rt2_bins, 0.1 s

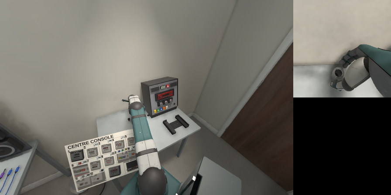R 701 -429 47, 19 22 -96, 52 -85 -10, 47, tips 15 16 124, 21 78 125, 4 78 125. Base. Head -50 36. Camera -3 106 808, 52 -62 -58, -77 -64 0

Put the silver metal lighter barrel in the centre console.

0 128 128 127 129 128 128 130 128 128 128 128 128 128 128 128 128 128 128 128 128 128
